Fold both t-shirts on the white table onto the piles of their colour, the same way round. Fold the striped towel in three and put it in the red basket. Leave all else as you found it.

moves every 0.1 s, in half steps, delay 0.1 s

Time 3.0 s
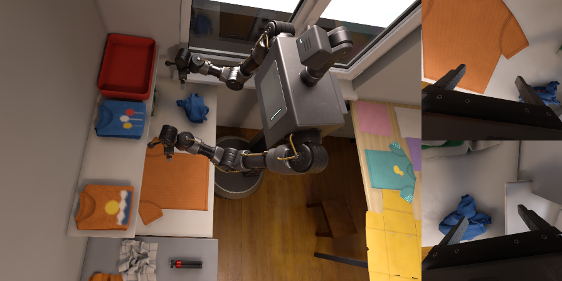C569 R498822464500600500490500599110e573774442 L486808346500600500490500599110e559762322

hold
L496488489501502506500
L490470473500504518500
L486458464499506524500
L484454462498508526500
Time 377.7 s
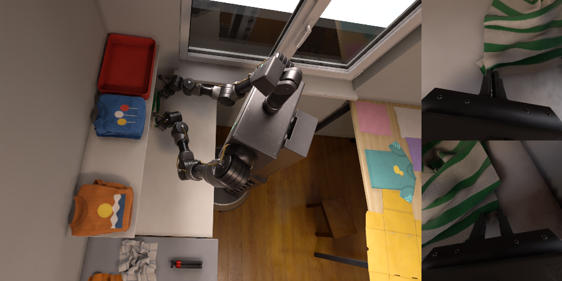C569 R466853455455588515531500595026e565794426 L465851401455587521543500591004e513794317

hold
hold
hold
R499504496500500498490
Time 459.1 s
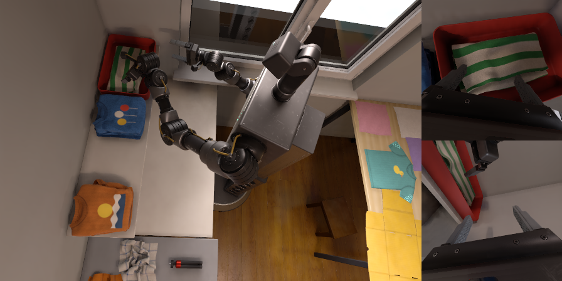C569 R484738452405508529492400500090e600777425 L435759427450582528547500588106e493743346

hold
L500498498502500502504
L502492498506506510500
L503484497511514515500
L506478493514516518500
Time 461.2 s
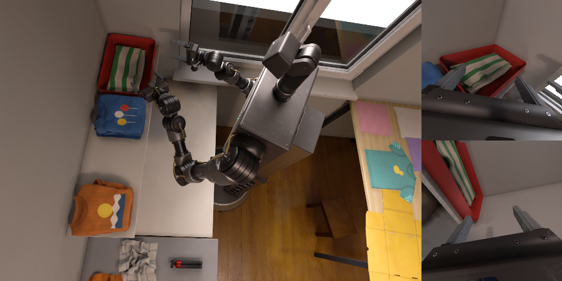C569 R484738452405508529492400500090e600777425 L456744410442527577579500561110e510769306

L581498440514504509500
L578498446514504511500
L569496450514504511500
L554496461514504511500
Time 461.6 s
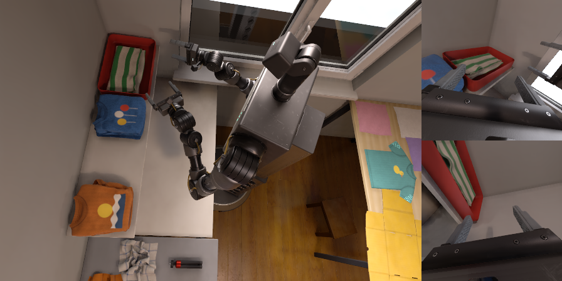C569 R484738452405507529492400500090e600777425 L473743398443514581581500558110e528775291

L540498470514504509500
L522498484509504506500
L507498495503502503500
hold
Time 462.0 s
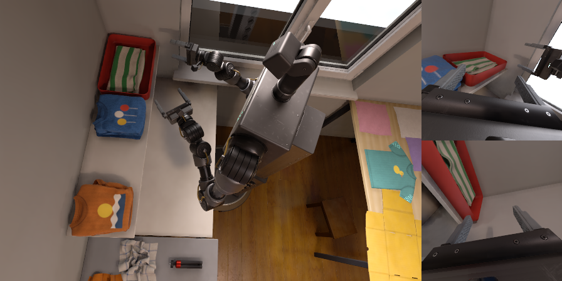C569 R484738452405507529492400500090e600777425 L483742391445504583583500555110e537775281

hold
hold
hold
hold
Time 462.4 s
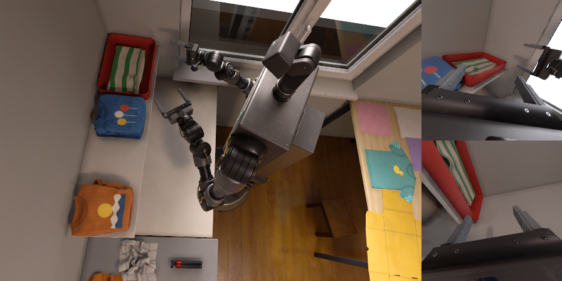C569 R484738452405508529492400500090e600777425 L483742391445503583583500555110e537775281

hold
hold
hold
hold
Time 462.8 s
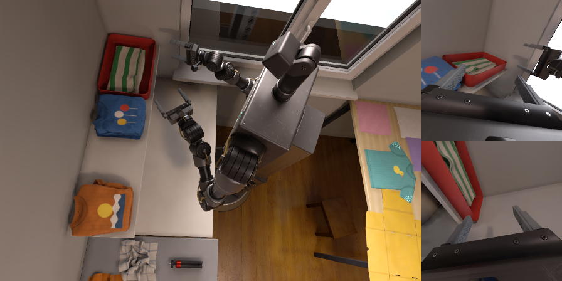C569 R484738452405508529492400500090e600777425 L483742391445503583583500555110e537775281

hold
hold
hold
hold
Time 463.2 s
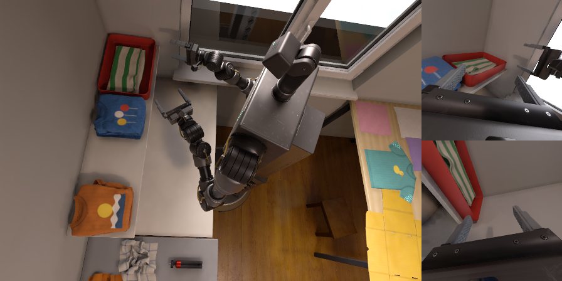C569 R484738452405508529492400500090e600777425 L483742391445503583583500555110e537775281

done
